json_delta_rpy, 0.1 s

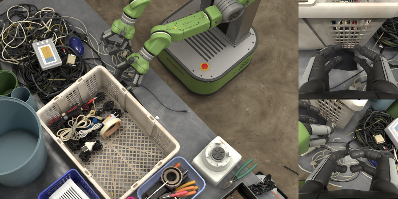R 610 -16 94, 66 9 -74, 49 -81 33, 0, tips 0 0 147, 18 11 108, -18 11 108, -18 -11 108. L 663 105 56, 83 0 -56, -1 -100 -1, 31, tips 18 24 147, 18 -23 147, -18 -24 147, -18 23 147. Camera 1145 805 1795, -28 -30 -91, -75 66 1

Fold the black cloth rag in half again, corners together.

{"left": {"position": {"x": 0.8, "y": -2.0, "z": -3.2}, "rotation": {"roll": 0.2, "pitch": -0.3, "yaw": 0.5}}}
